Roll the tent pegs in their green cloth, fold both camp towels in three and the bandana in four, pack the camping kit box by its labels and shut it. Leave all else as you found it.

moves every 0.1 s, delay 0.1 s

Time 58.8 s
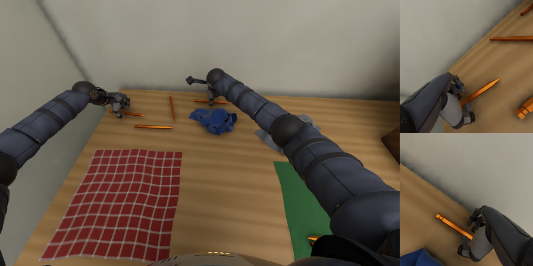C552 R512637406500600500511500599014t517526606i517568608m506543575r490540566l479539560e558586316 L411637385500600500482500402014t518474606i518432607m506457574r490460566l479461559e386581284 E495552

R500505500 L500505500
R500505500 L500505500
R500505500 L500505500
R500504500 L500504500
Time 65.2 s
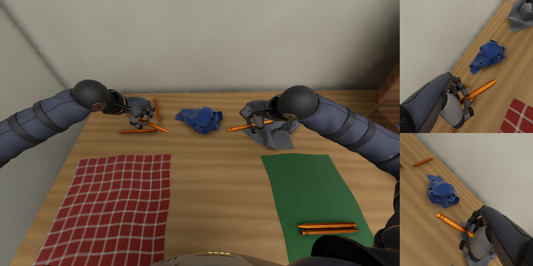C552 R542608341501600500480500598002t518534606i518557608m507544564r490542558l478541552e620581282 L450611346500600499460499408001t519466606i519443607m506456564r490458557l478459552e378573279 E495552

L501499500501500500500 B500500432
B500500428
R501500500 L501500500 B500500424
B500500422
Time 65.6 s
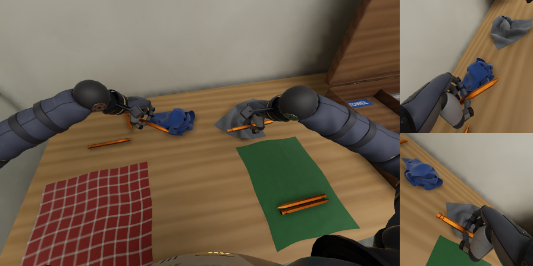C552 R542608340500600500480500598002t518534606i518557608m507544564r490542558l478541552e620581281 L450611346500600500460500408001t519466606i519443607m506456564r490458557l478459552e378573280 E495552

B500500420
B500500420
B500500422
B500500425
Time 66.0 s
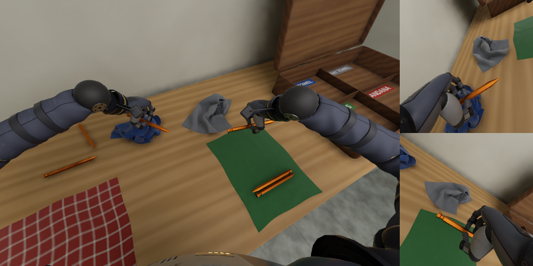C552 R542609341500600500480500598002t518534606i518557608m507544564r490542558l478541552e620581281 L450611346500600500460500408001t519466606i519443607m506456564r490458557l478459552e378573280 E495552

B500500428
B500500433
B500500440
B500500447
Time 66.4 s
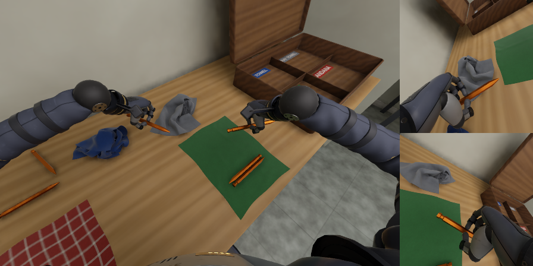C552 R542609341500600500480500598002t518534606i518557608m507544564r490542558l478541552e619581282 L450611346500600500460500408001t519466606i519443607m506456564r490458557l478459552e378573279 E495552

L499500499 B500500455
R499500500 Lt500496498i500504498 B500500464
B500500473
R498500500 B500500483
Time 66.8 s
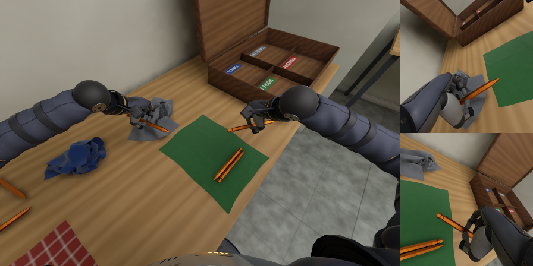C552 R542609341500600500480500598002t518534606i518557608m507544564r490542558l478541552e618581283 L450611346500600500460500408001t519466606i519443607m506456564r490458557l478459552e377573277 E495552

L498500499 B500500493
hold
hold
hold
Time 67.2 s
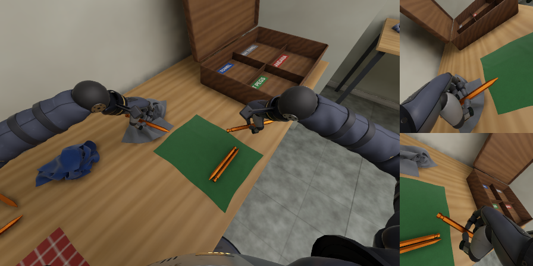C552 R541609341500600500480500598002t518534606i518557608m507544564r490542558l478541552e618581285 L450611346500600500460500408001t519466606i519443607m506456564r490458557l478459552e376573276 E495552

hold
hold
E496509
E489522
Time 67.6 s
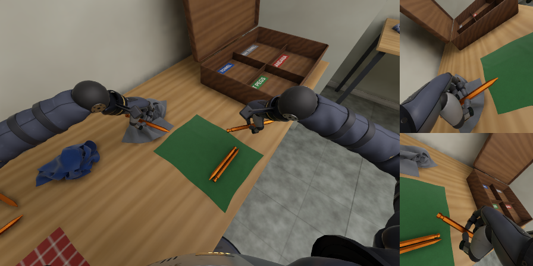C552 R541609341500600500480500598002t518534606i518557608m507544564r490542558l478541552e618581285 L450611346500600500460500408001t519466606i519443607m506456564r490458557l478459552e376573275 E495552

E487527
hold
Rt499504499
hold
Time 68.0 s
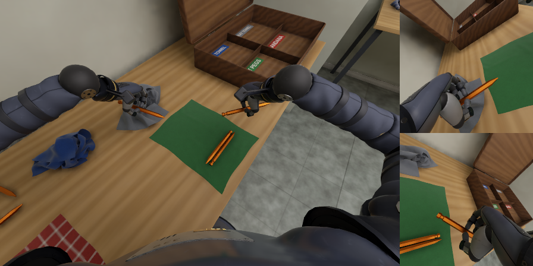C558 R536607344500600500476500597002t518534606i518557608m507544564r490542558l478541552e615580292 L445609345500600500464500407001t519466606i519443607m506456564r490458557l478459552e374572271 E492557

Lt499496499
hold
hold
hold
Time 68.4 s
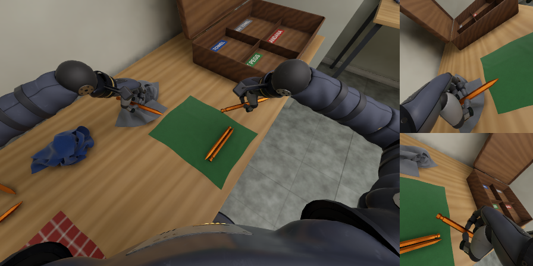C558 R536607344500600500475500597002t518534607i518557608m507544564r490542558l478541552e615580292 L444609345500600500464500407001t518465607i519443608m506456564r490458557l478459552e374571271 E492558

R492505495500493500500
R483511490500487500500
R480514488500484500500
R480514488500484500500
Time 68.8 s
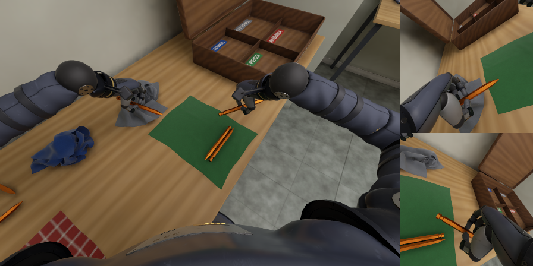C558 R531610341501600500463501593002t518534607i518557608m507544564r490542558l478541552e614582292 L444609345500600500464500407001t518465607i519443608m506456564r490458557l478459552e374571271 E492558

R480513488500484501500
R480513488500484501500
R481513488500484500500
R481513488500484500500
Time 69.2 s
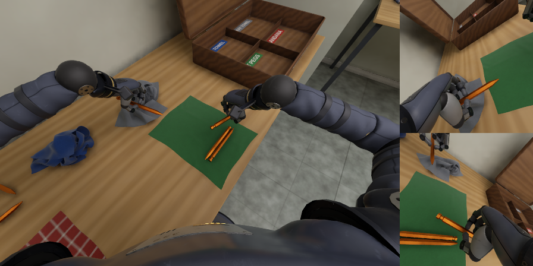C558 R522616336500600500442500581002t518534607i518557608m507544564r490542558l478541552e612585292 L444609345500600500464500407001t518465607i519443608m506456564r490458557l478459552e374571271 E492558

R481513489500484501500
R482513489500485501500
R487513492500490500500
R493514495500494500500
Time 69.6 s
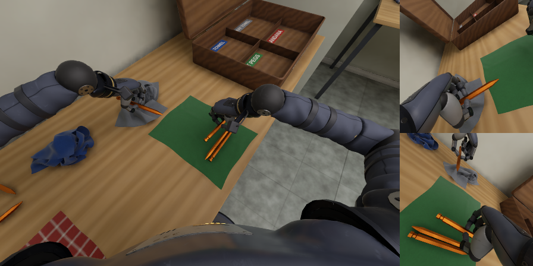C558 R514622331500600500425500566002t518534607i518557608m507544564r490542558l478541552e609588293 L444609345500600500464500407001t518465607i519443608m506456564r490458557l478459552e374571271 E492558

R496515497500496500500
R496514497500497500500
R496514497500496500500
R496513497500496501500
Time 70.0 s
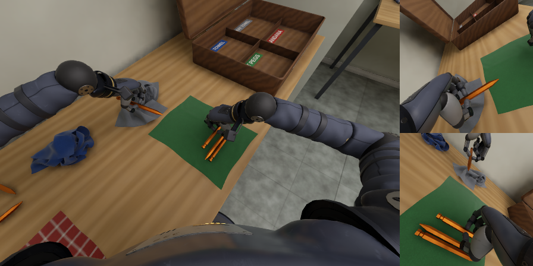C558 R512628330500600500421500561002t518534607i518557608m507544564r490542558l478541552e608591292 L444609345500600500464500407001t518465607i519443608m506456564r490458557l478459552e374571271 E492558

R497508498
hold
R500500500
hold
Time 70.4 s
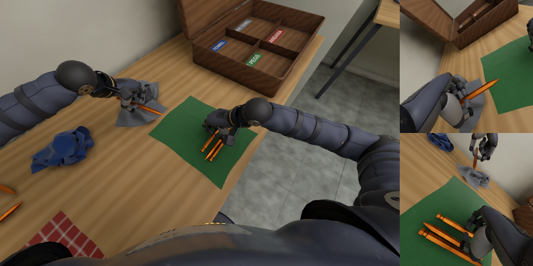C558 R511631329500600500419500559002t518534607i518557608m507544564r490542558l478541552e608592292 L444609345500600500464500407001t518465607i519443608m506456564r490458557l478459552e374571271 E492558

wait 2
R501502497500501500500
R502503494500502500500
R502504492500503500500
R502504493
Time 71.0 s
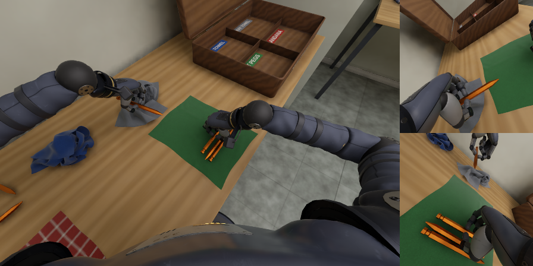C558 R512632327500600500421500561002t518534607i518557608m507544564r490542558l478541552e609592290 L444609345500600500464500407001t518465607i519443608m506456564r490458557l478459552e374571271 E492558

R501502496500501500500
hold
hold
Rt500503499i501497498
Rt500501499i500499499
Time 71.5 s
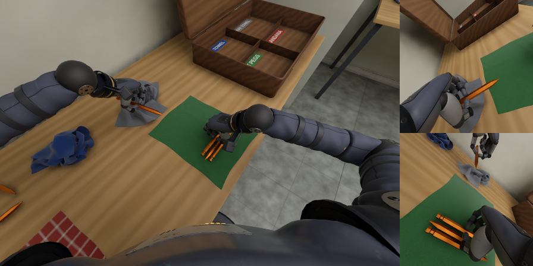C558 R512633326500600500421500562002t518534607i518557608m507544564r490542558l478541552e609593289 L444609345500600500464500407001t518465607i519443608m506456564r490458557l478459552e374571271 E492558

Rt500499500i500501500
Rt500497500i500502500
Rt500496501i500503500
Rt500495500i499505500
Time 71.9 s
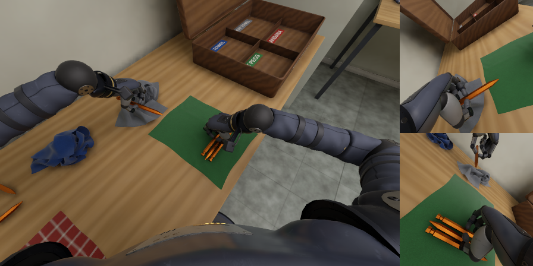C558 R512633326500600500421500562005t517532607i518559608m507544564r490542558l478541552e609593289 L444609345500600500464500407001t518465607i519443608m506456564r490458557l478459552e374571271 E492558

Rt500495501i499508500m500499505r500498503l500499502
Rt500497500m500500506r500497504l501497503
Rm500500506r500499506l501498504
Rt500500499m500500505l501498503
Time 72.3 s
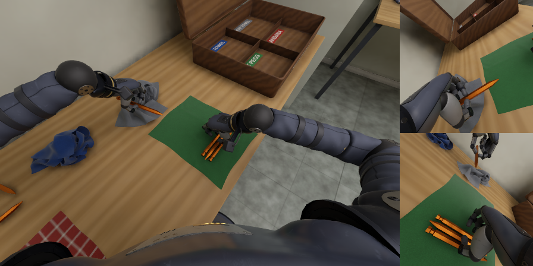C558 R512633326500600500421500562013t517527607i517567608m507544570r490540562l479539555e609593290 L444609345500600500464500407001t518465607i519443608m506456564r490458557l478459552e374571271 E492558

Rm500500504r500501503l500500502
Rr500500502l500500502
Rr500500502
Rl500500502
hold
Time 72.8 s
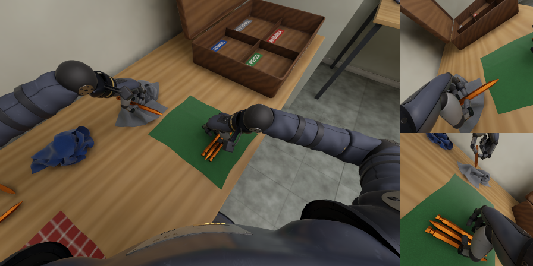C558 R512633326500600500421500562013t517527606i517567608m507544574r490540566l479538559e609593290 L444609345500600500464500407001t518465607i519443608m506456564r490458557l478459552e374571271 E492558

R500499499m500500501
R500492499
R500484500
R500480500
R500481500
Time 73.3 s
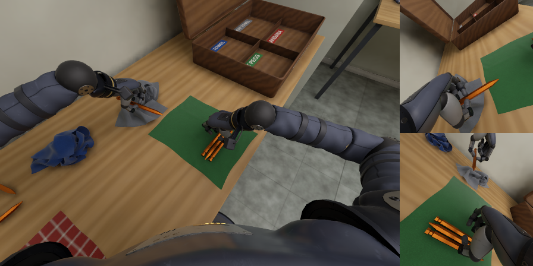C558 R512627326500600500421500562013t517527606i517567608m507544574r490540566l479539559e609591291 L444609345500600500464500407001t518465607i519443608m506456564r490458557l478459552e374571271 E492558

R500488500
hold
hold
hold
R507496505500504500500 L506501497500506500500
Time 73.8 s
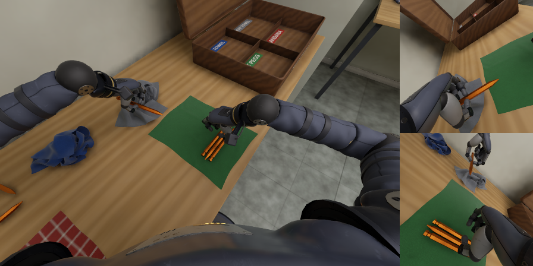C558 R512624326500600500421500562013t517527606i517567608m507544574r490540566l479539559e609590292 L444609345500600500464500407001t518465607i519443608m506456564r490458557l478459552e374571271 E492558

R515491511500508500500 L512501495500511500500
R518489513500509500500 L514501494500513500500
R518490512500508500500 L514501494500514500500
R518490512500508499500 L514502494500514500500
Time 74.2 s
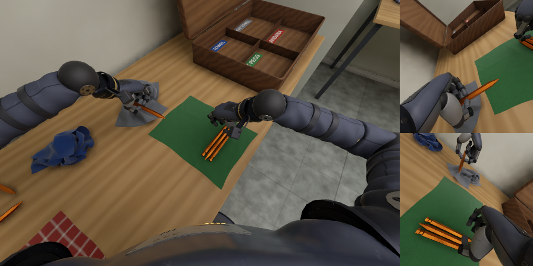C558 R518620331500600500428500570013t517527606i517567608m507544574r490540566l479539559e613586290 L449609343500600500450500413001t518465607i519443608m506456564r490458557l478459552e375572272 E492558

R517490512500509499500e509487498 L514502495500513500500
R517489513500509500500e509487498 L513502495500513500500t499497498
R518489513500509500500 L513502494500513499500
R518489512500508500500 L514502494500513499500
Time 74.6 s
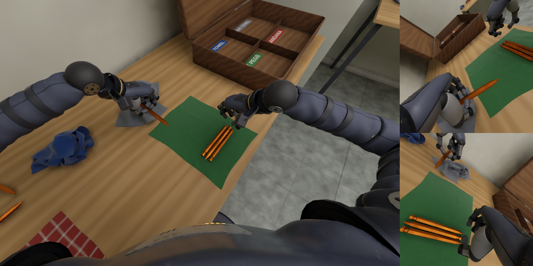C558 R526616336500600500438500579013t517527606i517567608m507544574r490540566l479539559e616581289 L455610341500600500433500426001t518466606i519443608m506456564r490458557l478459552e376573274 E492558

R517490512500508500500 L514501494500513500500
R517490513500509500500 L514501494500513500500
R517490512500509500500 L514502494500514500500
R515492509500506500500 L517503494500514500500
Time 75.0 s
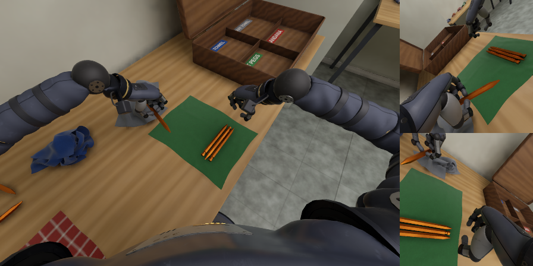C558 R534611342500600500449500586013t517527606i517567608m507544574r490540566l479539559e619577288 L461611338500600500420500441001t518466606i519443608m506456564r490458557l478459552e379574277 E492558

R513495507500504500500 L521503494499514500500
R513496507500504500500 L523503494500515500500
R513496507500504500500 L523504495500515500500
R512496506500504500500 L523504494500515500500
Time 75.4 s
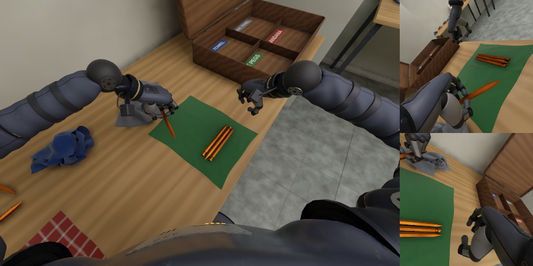C558 R540609345500600500455500590013t517527606i517567608m507544574r490540566l479539559e621575285 L470613335500600500408500460001t518466606i519443608m506456564r490458557l478459552e385576283 E492558

R512496506500504500500 L523503494500515500500
R512496506500504500500 L522503494500515500500e515500514
R513496506500504500500 L522504495500515500500
R513496506500504500500 L523503495500515499500
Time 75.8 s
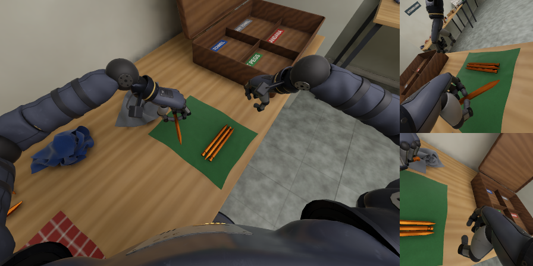C558 R545607348500600500461500592013t517527606i517567608m507544574r490540566l479539559e623573284 L481614333500600500402500482001t518466606i519443608m506456564r490458557l478459552e392577289 E492558

R512497506500503500500 L523504494500515499500
R512497507500503499500 L523504494500515500500
R513496507500504499500 L523504494500515500500
R513496506500504500500 L523503494500515500500
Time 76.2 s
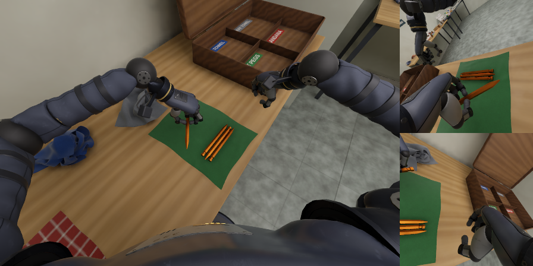C558 R551606351500600499466501594013t517527606i517567608m507544574r490540566l479539559e625571282 L491616331500600500400500505001t518466606i519443608m506456564r490458557l478459552e401578295 E492558

R512496506501504500500 L523503494500515500500
R512496506500504500500 L523503494500515500500
R513496506500504500500 L522504494500515500500
R513496506500504500500 L522504495500515500500
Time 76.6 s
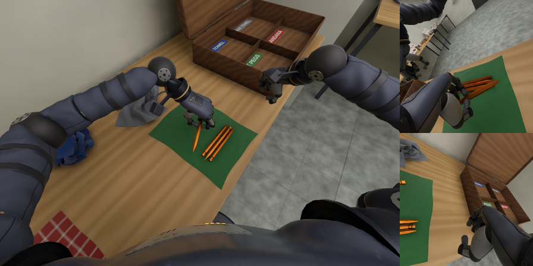C558 R556604354500600500472500596013t517527606i517567608m507544574r490540566l479539559e626569280 L501618328500600500404500528001t518466606i519443608m506456564r490458557l478459552e412580300 E492558

R511496506500503500500 L522504495500515500500
R507497504500502500500 L520508495500512500500
L516513496500509500500
L514515496501507500500
